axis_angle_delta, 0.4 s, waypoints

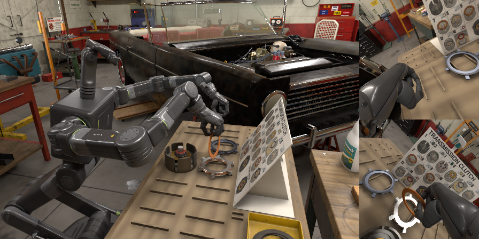R 606 -68 152, 0 0 -100, 100 5 0, 0, tips 17 43 106, 19 52 107, 6 45 63, -11 43 56, -22 42 51. L 649 280 94, -4 -24 -97, -99 16 0, 0, tips 17 -41 106, 20 -50 107, 7 -44 68, -10 -42 60, -22 -41 54. Base. Camera 589 -1014 642, -11 91 -40, 99 11 -3

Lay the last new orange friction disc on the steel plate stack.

right position: 1.6 -6.1 -0.1; rotation: -0.03 0.04 -1.00 4.6; thumb: 0.1 0.8 -0.5; index: 0.1 -0.6 -0.4; middle: 0.0 0.0 0.0; ring: 0.0 0.0 0.0; little: 0.0 0.0 0.0
left position: 0.0 0.0 0.0; thumb: 0.1 -0.2 -0.1; index: 0.0 0.1 -0.1; middle: 0.0 0.0 -0.1; ring: 0.0 0.0 -0.1; little: 0.0 0.0 -0.1
base: 0.0 0.0 0.0
